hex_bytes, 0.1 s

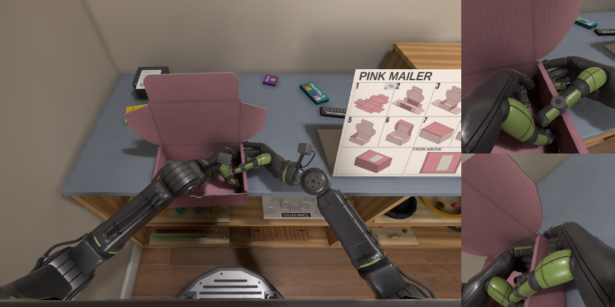R 16 513 357, -98 17 -4, -1 18 98, 73, tips 29 -13 122, 15 106 123, 6 43 74, -10 41 66, -21 39 59. L 19 546 338, 61 79 3, 4 0 -100, 49, tips 15 -3 124, 15 -91 125, 6 -44 74, -10 -40 66, -22 -39 59. Base. Head 0 54. Camera 571, 0 81 59, 100 0 0

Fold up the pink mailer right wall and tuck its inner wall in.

8178017E480780887844F80080080080080080080080080080080080080080080080D80B80A7F87FA80981D8018158018017EA801800800800800800800800800800800800800800800
